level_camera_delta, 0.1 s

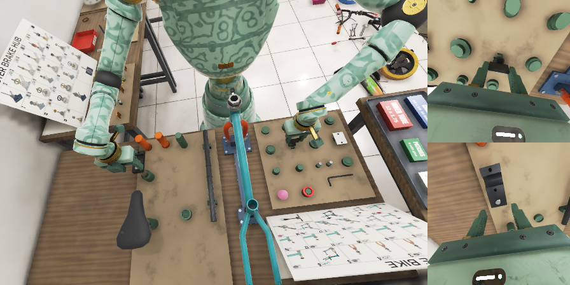R -376 629 220, 0 100 -3, 99 0 11, 54. L 231 732 347, 0 100 0, -100 0 -10, 43. Base. Camera 787, -11 90 43, 99 13 0

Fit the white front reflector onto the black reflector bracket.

R500500500 L500475501500500500490
